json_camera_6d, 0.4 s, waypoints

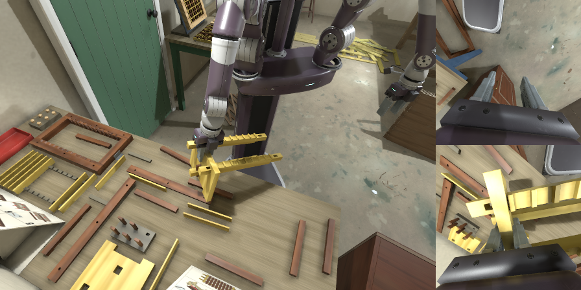R -50 41 814, -19 71 68, 90 -15 41, 22. L 680 -136 899, -1 66 75, 97 -16 16, 54. Base. Camera 845, 2 -66 -75
{"right": {"position": [-0.050, 0.041, 0.814], "rotation": [-0.391, -0.689, 0.610, 0.900, -0.147, 0.411], "gripper": 0.022}, "left": {"position": [0.680, -0.136, 0.899], "rotation": [-0.228, -0.731, 0.643, 0.974, -0.162, 0.161], "gripper": 0.054}, "base": [0.000, 0.000, 0.000]}

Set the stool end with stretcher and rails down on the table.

{"right": {"position": [-0.049, 0.041, 0.814], "rotation": [-0.391, -0.688, 0.611, 0.902, -0.154, 0.404], "gripper": 0.000}, "left": {"position": [0.680, -0.135, 0.899], "rotation": [-0.228, -0.732, 0.642, 0.974, -0.162, 0.161], "gripper": 0.054}, "base": [-0.001, 0.001, 0.027]}
